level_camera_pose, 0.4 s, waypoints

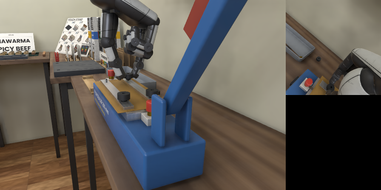R -35 102 507, -2 100 0, 87 1 49, 5, tips 20 47 176, 23 85 179, 9 62 93, -14 58 83, -31 58 75. Base. Camera 205, 0 31 95, 100 0 0
R491526377498600500587501549005t500500500i500500500m500500500r500500500l500500500 B500500500

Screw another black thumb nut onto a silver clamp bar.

R491525377500600500600500506000t504508498i501489497m500501495r500502497l500501498
